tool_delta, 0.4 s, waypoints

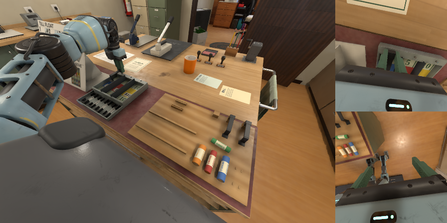R 350 143 -60, 0 100 0, 85 0 -52, 110. L -280 338 631, 0 100 1, 85 1 -52, 19. Base. Head 32 49. Camera 401, 0 75 66, 100 0 0

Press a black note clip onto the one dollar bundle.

L500500504499499500481 B500500500 E499500
